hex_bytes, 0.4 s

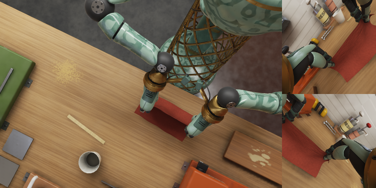R 18 856 63, -2 100 -4, -46 -4 -88, 0, tips 13 36 106, 20 44 106, 5 43 108. L 152 868 -9, -4 100 -5, 57 6 82, 0, tips 12 -33 106, 17 -44 106, 5 -42 107. Camera 936, -1 99 11, 100 1 0

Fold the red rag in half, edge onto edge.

81461F76A706802847FFF80080080080080080080080080081F94E7778D27F8852FFF800800800800800800800800800
